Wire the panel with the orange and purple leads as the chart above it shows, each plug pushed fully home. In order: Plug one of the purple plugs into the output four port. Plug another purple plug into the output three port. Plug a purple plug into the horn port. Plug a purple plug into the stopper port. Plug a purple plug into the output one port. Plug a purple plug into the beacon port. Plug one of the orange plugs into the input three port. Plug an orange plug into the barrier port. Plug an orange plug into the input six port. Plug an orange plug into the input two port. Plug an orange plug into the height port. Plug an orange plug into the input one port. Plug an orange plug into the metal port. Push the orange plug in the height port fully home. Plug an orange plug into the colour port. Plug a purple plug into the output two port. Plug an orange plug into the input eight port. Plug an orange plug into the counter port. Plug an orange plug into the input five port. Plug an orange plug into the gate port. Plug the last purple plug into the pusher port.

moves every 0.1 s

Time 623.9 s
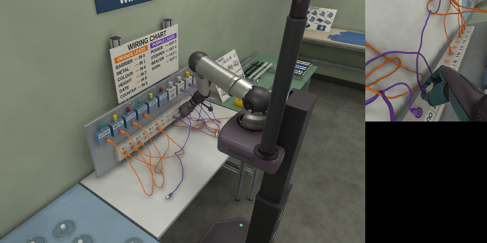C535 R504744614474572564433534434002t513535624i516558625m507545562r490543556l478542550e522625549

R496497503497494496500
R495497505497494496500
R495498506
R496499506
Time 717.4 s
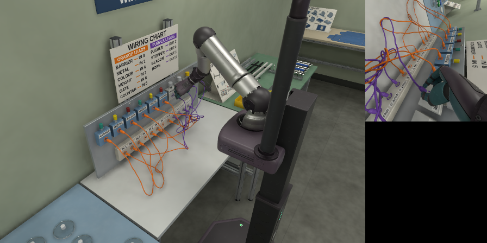C535 R496703603465578551430514430002t512535624i516558625m506545563r490543555l478542550e526593537

hold
hold
hold
hold
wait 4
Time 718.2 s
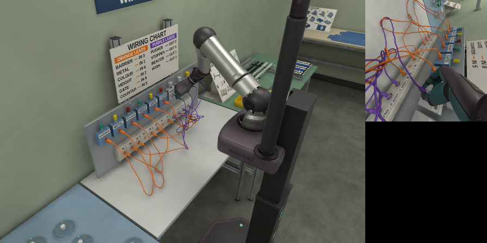C535 R496703603465578551430514430002t512535624i517557625m506545563r490543555l478542550e526593537

hold
Rt503513496
hold
hold
hold
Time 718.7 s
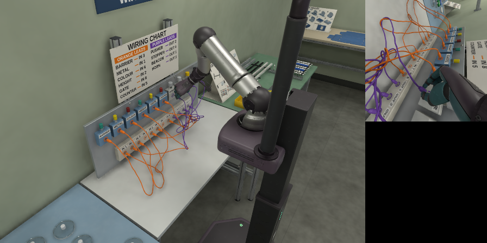C535 R496703603465578551430514430002t512535624i517557625m506545563r490543555l478542550e526593537

hold
hold
hold
hold
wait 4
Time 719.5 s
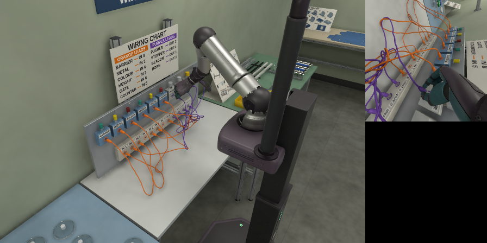C535 R496703603465578551430514430001t512535624i517557625m506545563r490543555l478542550e526593537

hold
hold
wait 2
R498501501t504514496
R496502502
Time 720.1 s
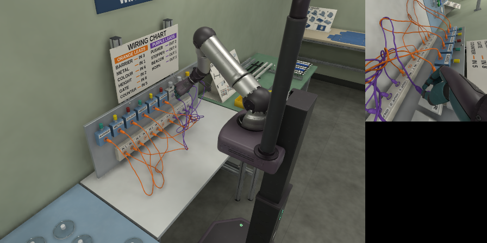C535 R496704603465578551430514430000t514541623i517551623m506545563r490543555l478542550e526593537

hold
R498500500t503509496i501492497r500500501l500500501
Rt501500502i499503503m500498511r500497511l501497509
hold
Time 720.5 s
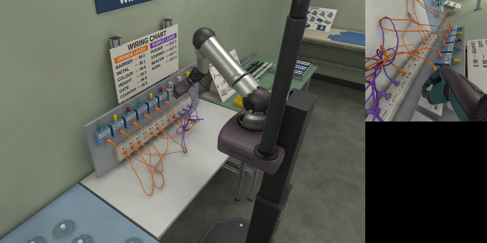C535 R495704604465578551430514430000t514540624i517553625m506543569r490541561l479540555e526594538

Ri499500502m500499509r500498508
Rt502505498i501494498
Rt502518493i503481492m500500498r500500498l500501499
Rt504529486i506472485m500500497r500500497l501500497
